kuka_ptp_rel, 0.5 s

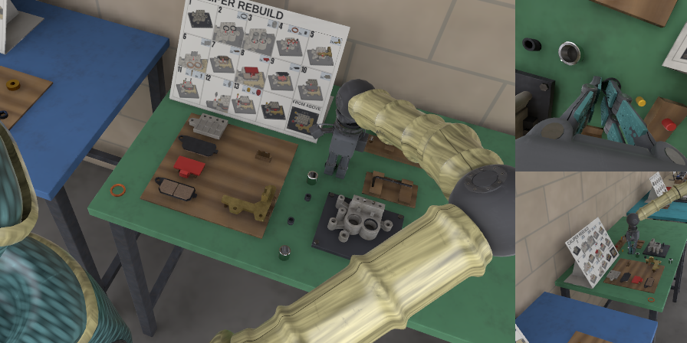R joints 121 34 42 95 116 61 -56, 802 -228 18, 0 0 -100, 99 16 0, 12. Torso joints 561. Base. Camera -6 -359 971, 57 24 -78, 46 -88 7

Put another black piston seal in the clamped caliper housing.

PTP_REL {A1 0.09, A2 -0.12, A3 -0.14, A4 0.05, A5 -0.20, A6 -0.09, A7 0.52}
GRIP(5.9)
